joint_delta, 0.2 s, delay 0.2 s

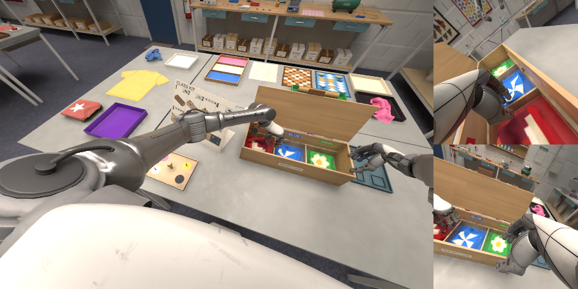R joints 93 93 -135 126 8 -27 123, 546 -372 257, 4 26 -97, 98 -17 0, 49, tips 13 18 134, 25 83 135, 7 84 135, -11 84 131. L joints 58 12 -59 59 87 -51 -48, 673 -108 83, 0 -11 -99, -3 99 -11, 21, tips 15 -32 134, 25 -69 136, 6 -69 135, -11 -69 132. Torso joints 855. Base. Head 20 54. Camera 125 22 743, 54 20 -82, 34 -94 0

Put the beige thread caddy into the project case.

R500500500500500500500499t500500500m500500500r500500500 L519527487556473471571500t500500500i500499500m500499500 B500500500
